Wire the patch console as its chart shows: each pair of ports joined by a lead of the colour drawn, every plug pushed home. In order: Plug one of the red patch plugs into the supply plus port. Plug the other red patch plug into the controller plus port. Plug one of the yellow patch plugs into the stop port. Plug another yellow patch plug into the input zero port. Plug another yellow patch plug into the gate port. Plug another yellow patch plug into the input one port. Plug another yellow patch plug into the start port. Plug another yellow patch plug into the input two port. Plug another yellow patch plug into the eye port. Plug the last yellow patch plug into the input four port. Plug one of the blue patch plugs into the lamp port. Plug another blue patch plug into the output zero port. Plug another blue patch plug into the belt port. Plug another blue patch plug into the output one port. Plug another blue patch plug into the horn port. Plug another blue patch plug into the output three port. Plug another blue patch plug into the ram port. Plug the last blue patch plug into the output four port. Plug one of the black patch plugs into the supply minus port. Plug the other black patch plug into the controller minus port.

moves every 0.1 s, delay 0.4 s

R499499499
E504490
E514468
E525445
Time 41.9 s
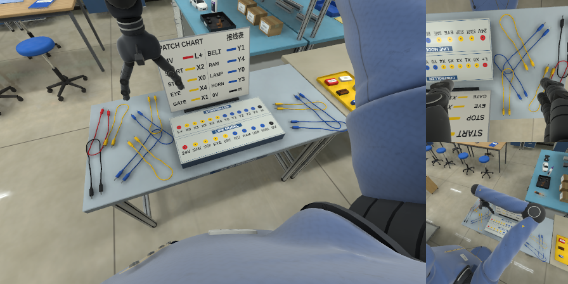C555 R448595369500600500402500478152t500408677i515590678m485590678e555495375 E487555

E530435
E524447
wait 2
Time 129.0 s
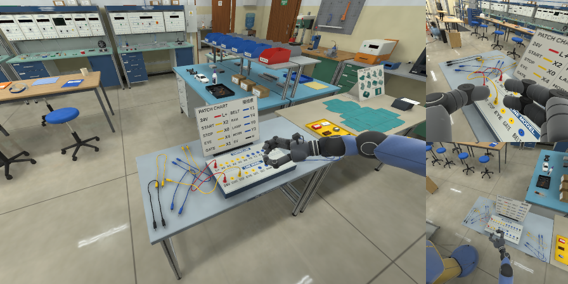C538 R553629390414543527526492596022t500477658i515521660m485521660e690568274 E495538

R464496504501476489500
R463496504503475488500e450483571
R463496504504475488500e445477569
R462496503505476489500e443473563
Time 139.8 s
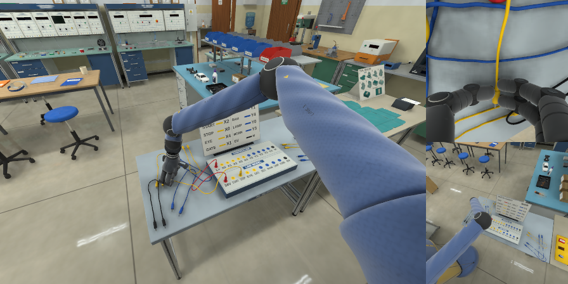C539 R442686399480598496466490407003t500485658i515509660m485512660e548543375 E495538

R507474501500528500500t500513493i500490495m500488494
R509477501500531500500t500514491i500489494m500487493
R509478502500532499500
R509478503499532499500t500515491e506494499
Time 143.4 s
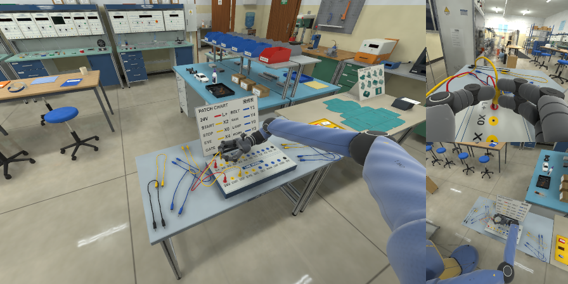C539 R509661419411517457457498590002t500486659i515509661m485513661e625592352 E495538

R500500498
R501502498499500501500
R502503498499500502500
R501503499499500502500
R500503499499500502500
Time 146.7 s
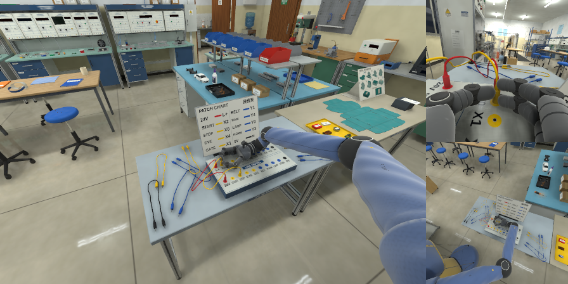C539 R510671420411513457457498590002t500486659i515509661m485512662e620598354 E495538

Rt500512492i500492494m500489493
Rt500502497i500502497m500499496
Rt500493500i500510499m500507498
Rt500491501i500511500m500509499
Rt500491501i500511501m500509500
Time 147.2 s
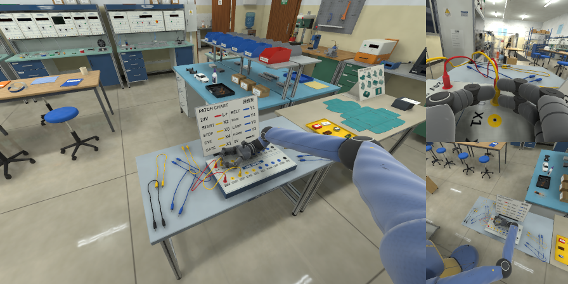C539 R510671420410513458457498590002t500486659i515509661m485512662e620598353 E495538

R499498498t500496499i500505500m500504500
Rt500499499i500502500m500501500
hold
R501497500t500501500
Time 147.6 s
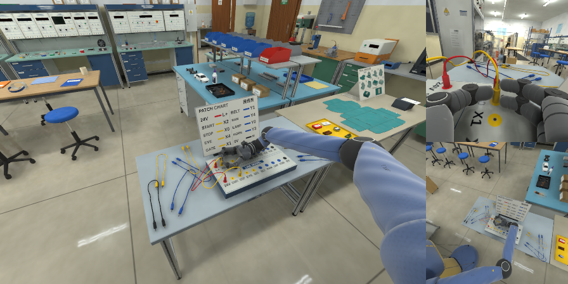C539 R510672420410513458457499590009t500483658i515514659m485515659e620598353 E495538

R504496501
R508494503
R512492505
R516485507501500499500
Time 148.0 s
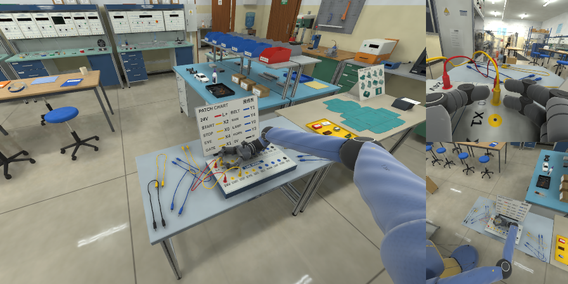C539 R510671419410513458457499590022t500477658i515521660m485521660e621598353 E495538

R518476507501500498500
R521466508502500496500
R523456509503499495500
R523448509503499493500
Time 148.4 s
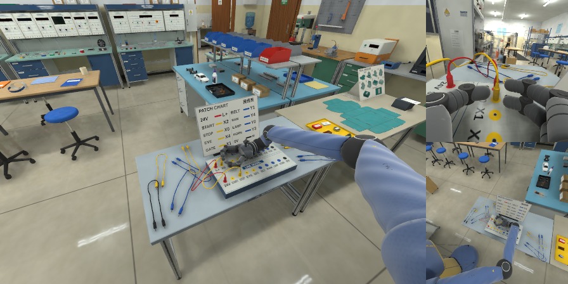C539 R513670421410513458457499591021t500478658i515521660m485521660e621596353 E495538

R522442508503500492500
R519445508503500493500
R516451507503499494500
R511464506502499495500
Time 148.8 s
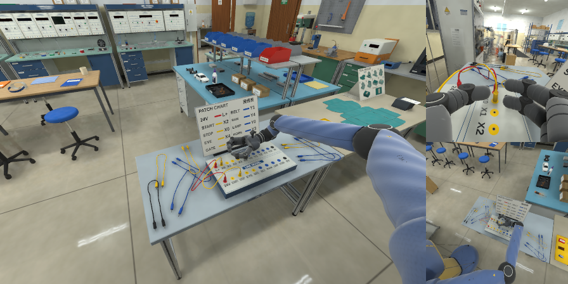C539 R524656425411519459458498591021t500478658i515521660m485521660e627583353 E495538

R506477503501499496500
R501489501501499498500
R499495499
hold
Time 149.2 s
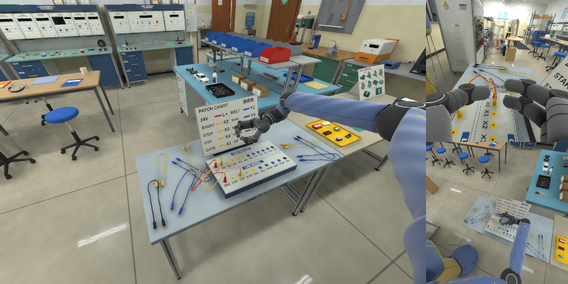C539 R533633430413530460458498591021t500478658i515521660m485521660e633564352 E495538

hold
hold
hold
hold
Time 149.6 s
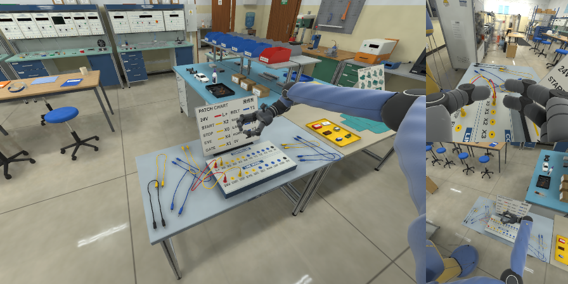C539 R535628431415534460457498590021t500478658i515521660m485521660e633558352 E495538

B500499500
B500496501
B500494502
R500499499 B499493503
B499491503
B499488503
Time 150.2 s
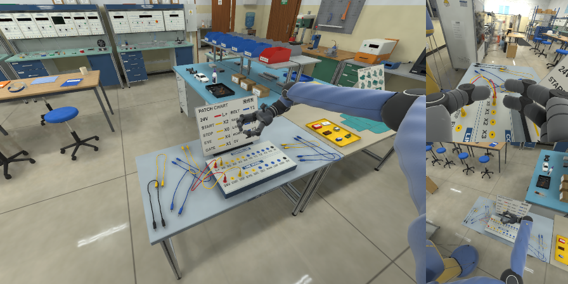C539 R535627431415534460457498590021t500478658i515521660m485521660e633558352 E495538

B499486504
B499485505
B499483506
B499481506
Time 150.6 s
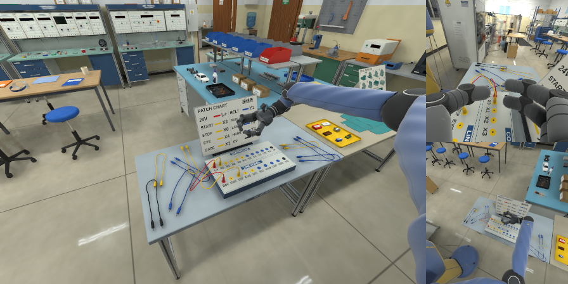C539 R535627431415534460457498590021t500478658i515521660m485521660e633558352 E495538

B499479507
B499476507
B498475508
B498474509
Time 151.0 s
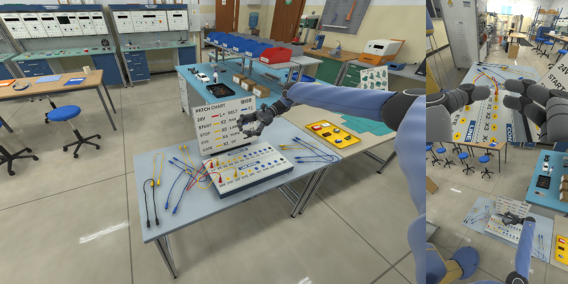C539 R535628431415534460457498590021t500478658i515521660m485521660e633558352 E495538

B499471509
B499470509
B498468510
B498466511
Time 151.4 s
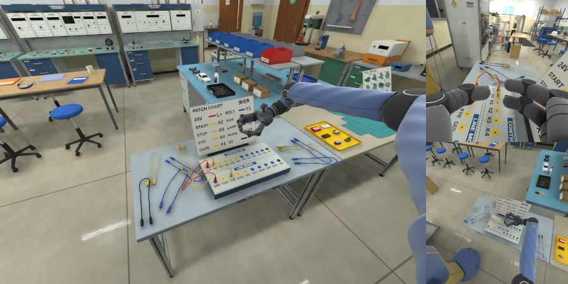C539 R535628431415534460457498590021t500478658i515521660m485521660e633558352 E495538

B498465511
B498464511
B498463512
B497461513
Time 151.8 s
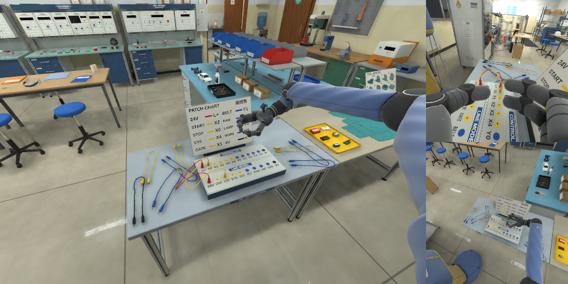C539 R535628431415534460457498590021t500478658i515521660m485521660e633558352 E495538

B497459513
B498458513
B498457513
B498456514
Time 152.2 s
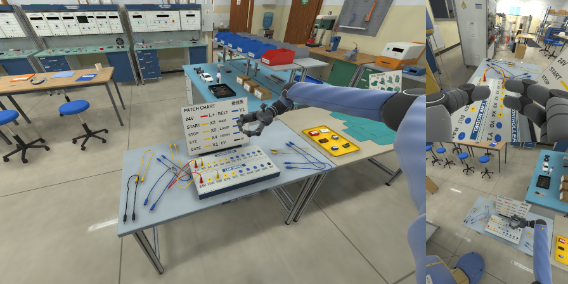C539 R535628431415534460457498590021t500478658i515521660m485521660e632558352 E495538

B497454515
B497453515
B498453515
B498451515
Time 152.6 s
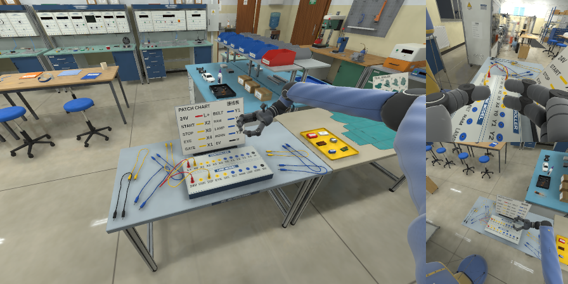C539 R535628431415534460457498590021t500478658i515521660m485521660e631558352 E495538

B497450515
B497450516
B497450516
B497449516
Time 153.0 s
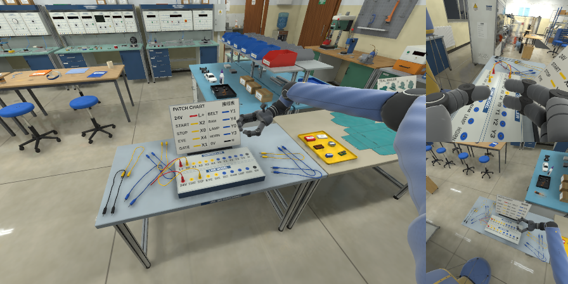C539 R535627431415534460457498590021t500478658i515521660m485521660e631558352 E495538

B498448516
B498448517
B497447517
B497447517
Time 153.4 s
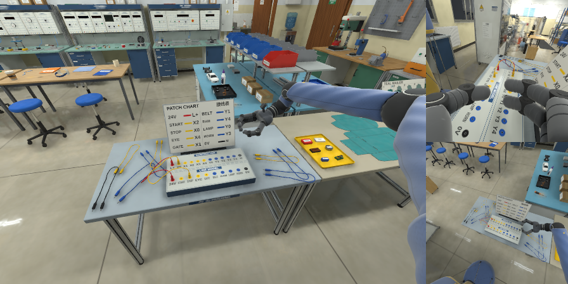C539 R535627431415534460457498590021t500478658i515521660m485521660e633558352 E495538

B497447517
B497447517
B497447517
B497447517
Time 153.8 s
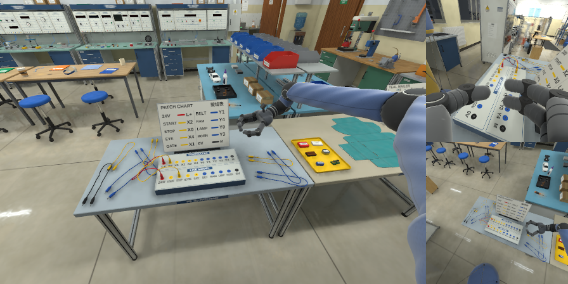C539 R535628431415534460457498590021t500478658i515521660m485521660e631558351 E495538

B498447516
B498446516
B497447517
B497448517
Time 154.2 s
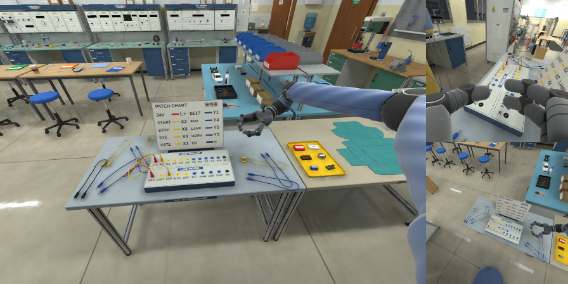C539 R535628431415534460457498590021t500478658i515521660m485521660e631558351 E495538

B497447517
B497448516
B497449516
B498450516
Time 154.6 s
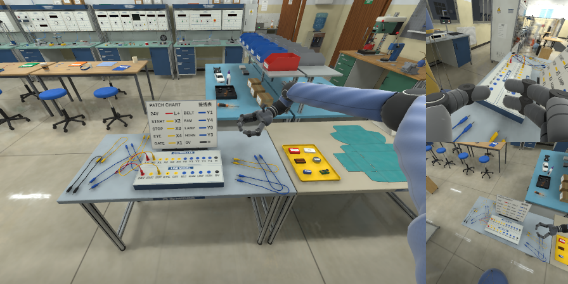C539 R535628431415534460457498590021t500478658i515521660m485521660e631558351 E495538

B498450516
B497450516
B497452515
B498453515
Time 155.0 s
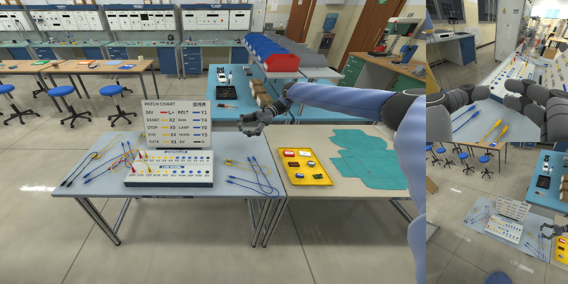C539 R535627431415534460457498590021t500478658i515521660m485521660e631558351 E495538

B498454515
B497455514
B497456514
B498457514
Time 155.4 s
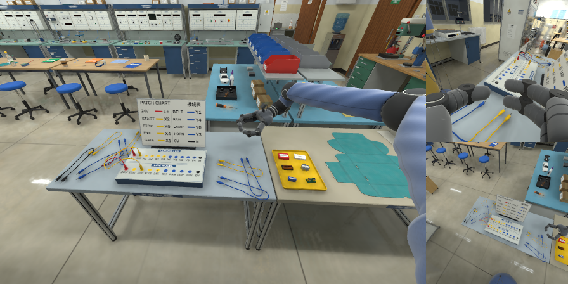C539 R535628431415534460457498590021t500478658i515521660m485521660e633558352 E495538

B498458513
B498460512
B498461513
B498462512
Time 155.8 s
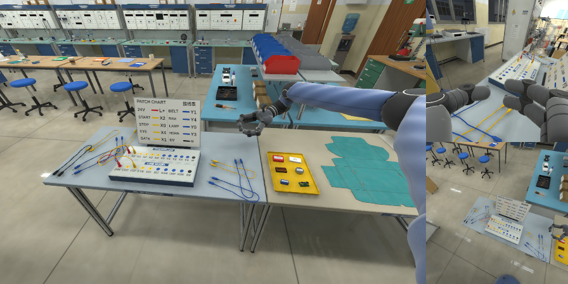C539 R535627431415534460457498590021t500478658i515521660m485521660e631558352 E495538

B498464511
B498465511
B498466511
B498468510
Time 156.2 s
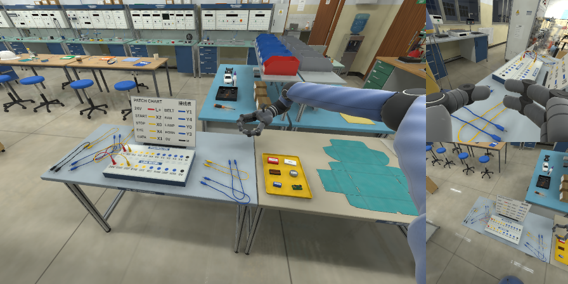C539 R535628431415534460457498590021t500478658i515521660m485521660e633558352 E495538

B498470509
B498472509
B499474509
B499476508
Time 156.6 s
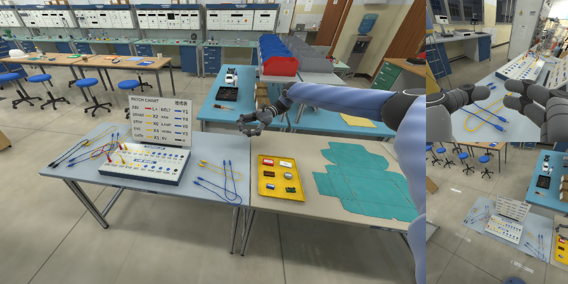C539 R535628431415534460457498590021t500478658i515521660m485521660e631558352 E495538

B498478507
B498479507
B499481506
B499483505
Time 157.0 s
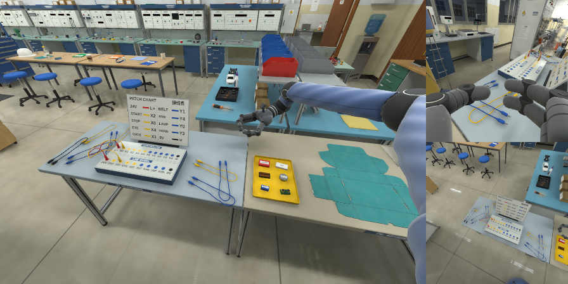C539 R535627431415534460457498590021t500478658i515521660m485521660e632558352 E495538

B499485505
B499487504
B500489503
B500491503
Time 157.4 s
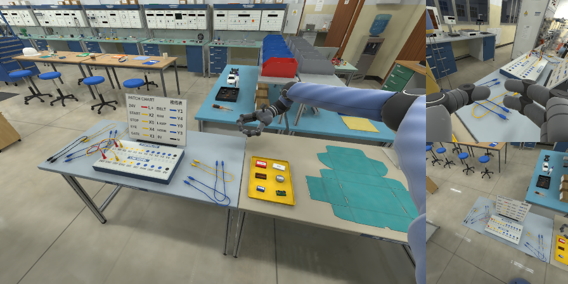C539 R535627431415534460457498590021t500478658i515521660m485521660e632558352 E495538

B499493503
B499495502
B500497501
hold
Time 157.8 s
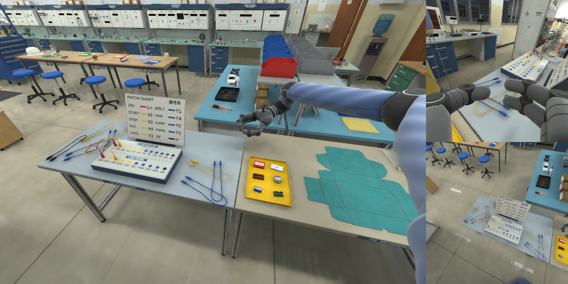C539 R535627431415534460457498590021t500478658i515521660m485521660e633558352 E495538

hold
hold
hold
Rt500499500i500501500m500501500
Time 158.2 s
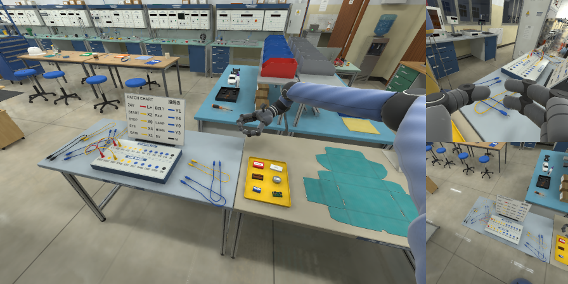C539 R535627431415534460457498590021t500478658i515521660m485521660e633558352 E495538

R496499498502500497500t500490500i500509500m500509500
R492501499504500493500t500484504i500518506m500518506
R485504499507500487500t500482512i500520516m500520516
R479507499511501481500t500478518i500517515m500517515
R473508499513501475500t500485513i500509509
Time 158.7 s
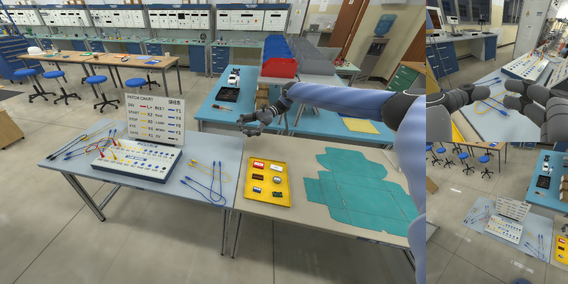C539 R535628431415534460457498590021t500478658i515521660m485521660e633558352 E495538

R470508500515501472500i500508504m500508504
R468509500516501471500t500496502e475465512
R469510499517500471500t500499500
R470510499517497472500
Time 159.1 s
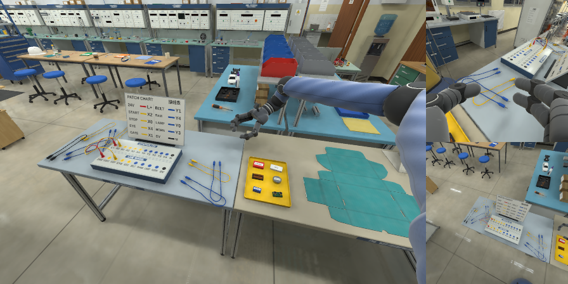C539 R529631431422552465457497590063t500457670i515543674m485543674e632552353 E495538

R471510499517495474500
R472510499517491476500
R473510498516487478500e441473517
R475510498515483482500e446477513
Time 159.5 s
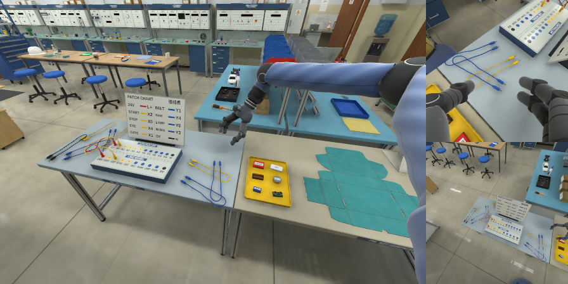C539 R517636432451585481456494590081t500447677i515550678m485550678e622538357 E495538

R477509498513478486500
R480509498510474491500
R482507499508472495500
R483507499506470497500e487496502
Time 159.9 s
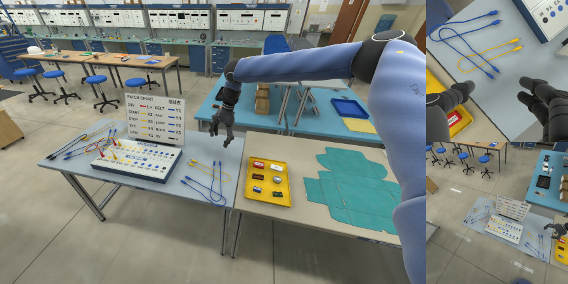C539 R507642433485599500442491581080t500448677i515550678m485550678e600525365 E495538

R482507499506469498500e488496502
R482507499505469499500e492500502
R482508499503469500500e494503502
R483508499502469500500e494503502
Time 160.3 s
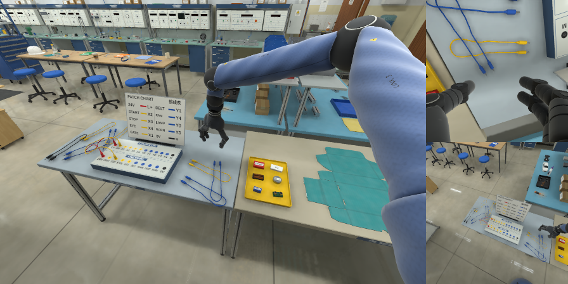C539 R499646433497599514415490552080t500448677i515550678m485551678e587520367 E495538

R483507500501469501500e492502502
R483507500500468501500
R483508500500468500500
R483507501500469500500e491517506
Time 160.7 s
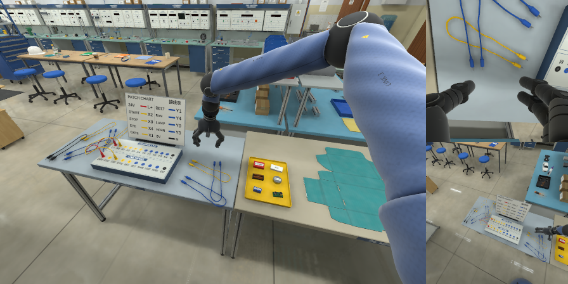C539 R491650433491598517401490506080t500448677i515550678m485551678e583518368 E495538

R483507501500469501500e491517506
R483508501500468501500e483513506
R482508501501469500500e481518507
R485516500501473500500
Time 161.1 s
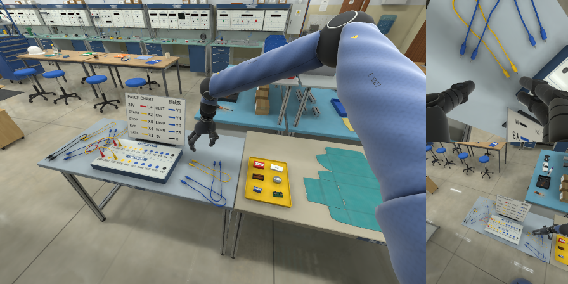C539 R483654434484598512410490459080t500448677i515550678m485551678e578518369 E495538

R488524500500478500500
R492529500500486500500
R495532499500492500500e493536507
R498526499e498535506
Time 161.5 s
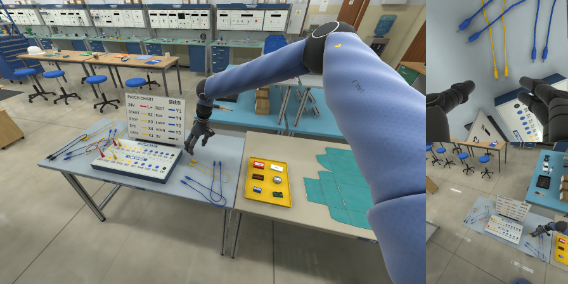C539 R477658434480598504435490425080t500448677i515550678m485551678e572524371 E495538

R500519499e499521503
R499508500
R499501498501500500500
R499498498
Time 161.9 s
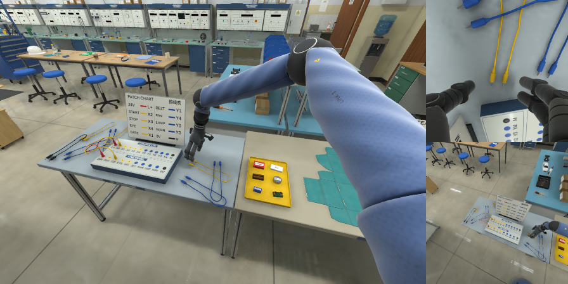C539 R473669435480598497459489409080t500448677i515550678m485551678e566534373 E495538

hold
hold
hold
hold
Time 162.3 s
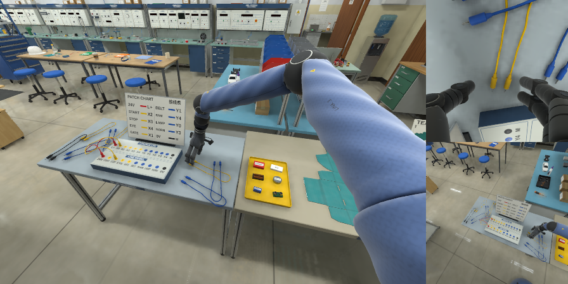C539 R472676435480598497461490409080t500448677i515550678m485551678e565539374 E495538

R500498499
hold
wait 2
R502500505503502496500
R505502511507505491500
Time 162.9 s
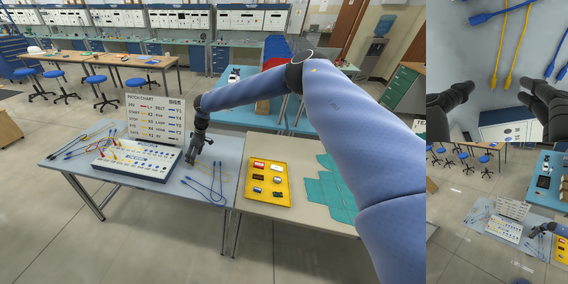C539 R473676435480598498461490409080t500448677i515550678m485551678e566539374 E495538

R507505515509508487500e474508502
R509507515509509485500e470514502
R506509509507506489500
R500508501
R497504494502501498500
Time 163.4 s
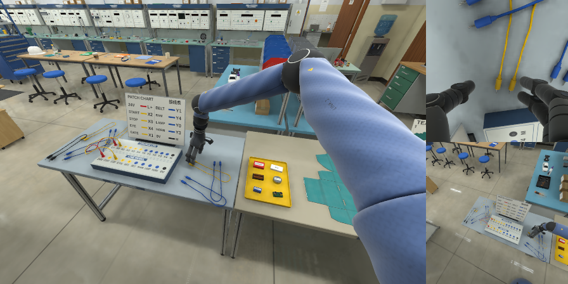C539 R474677437484599501458494409080t500448677i515550678m485551678e562538374 E495538

R494501488
R492499487
R493498489
R496499493
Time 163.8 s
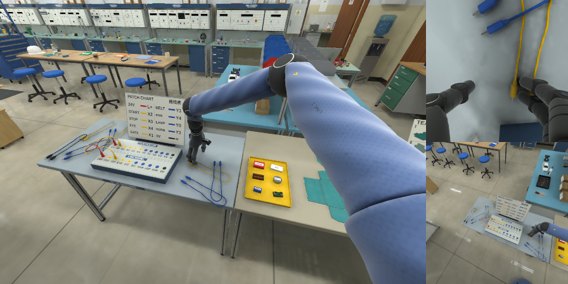C539 R477681442501599512450511414080t500448677i515550678m485551678e554541375 E495538

hold
hold
hold
R499498499
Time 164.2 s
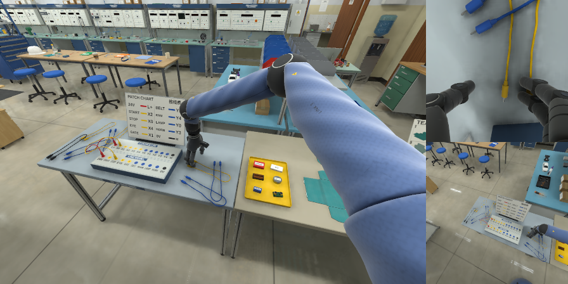C539 R475681438501599514449512415080t500448677i515550678m485551678e553541375 E495538

hold
hold
Rt500501499i500498500m500498500
Rt500509493i500490491m500490491
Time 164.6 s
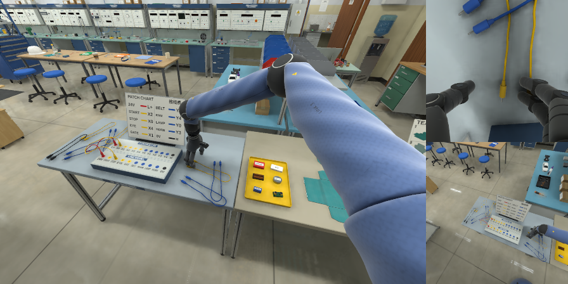C539 R475681437501599513449512415080t500448677i515551678m485551678e554541375 E495538

Rt500512488i500488488m500488488
Rt500512486i500486484m500486484
Rt500512488i500489490m500488490
Ri500489494m500489494
